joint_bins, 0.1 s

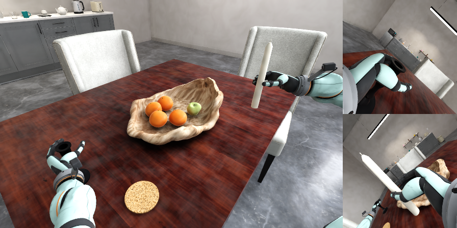R joints 56 24 -42 87 -79 27 -153, 520 118 271, -36 93 1, 93 36 2, 15, tips 14 22 105, 18 50 105, 3 50 105. L joints -7 55 11 71 70 20 70, 451 697 123, 99 -14 0, -14 -99 0, 50, tips 13 -8 104, 18 -71 105, 4 -71 105. Torso joints 224. Camera 39 430 496, 82 -7 -56, -8 -100 0

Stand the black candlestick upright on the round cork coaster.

128 128 128 128 128 128 128 1 128 128 128 128 128 128 128 128 128 128 128 128 128 128 128 127 164 128 128 128 128 128 128 128 128 128 128
